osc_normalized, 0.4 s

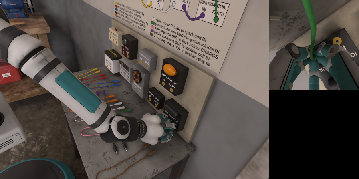R 558 -498 60, 86 -22 -47, 45 -11 89, 8, tips 0 -12 147, 10 -4 146, 8 10 146, -7 9 146, -9 -3 147. Base. Camera 145 -693 553, 59 55 -59, 71 -70 5

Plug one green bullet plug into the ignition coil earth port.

[0.021, -0.008, 0.002, 0.000, 0.000, 0.000, 1.00, 0.000, 0.000, 0.000, 0.000, 0.000, 0.000, 0.004, 0.003, 0.002, 0.000, 0.000, 0.000, -0.002, -0.007, -0.002, 0.000, 0.000, 0.000]
